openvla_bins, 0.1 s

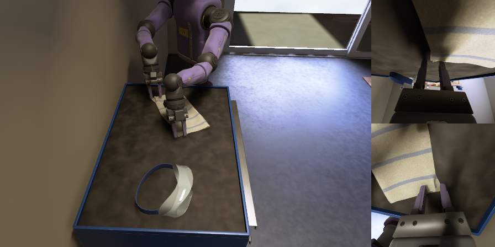R -125 -119 1121, 11 93 35, -95 20 -24, 28. L -21 34 956, 12 96 25, 96 -18 22, 24. Camera 1640, 1 -75 -67

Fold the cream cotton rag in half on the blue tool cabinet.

128 128 128 128 128 128 104 128 128 128 128 128 128 90
